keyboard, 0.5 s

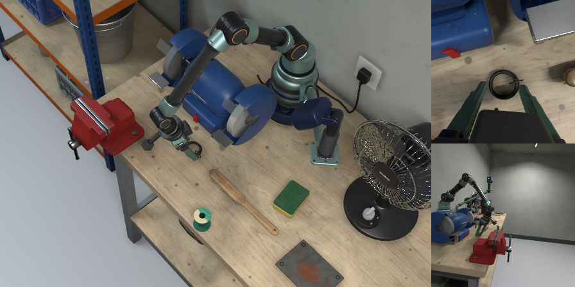R -21 1594 1046, 32 92 20, 39 7 -92, 57. Camera 1619, 3 83 55, 100 -3 0

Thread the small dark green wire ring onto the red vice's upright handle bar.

> r12 x7
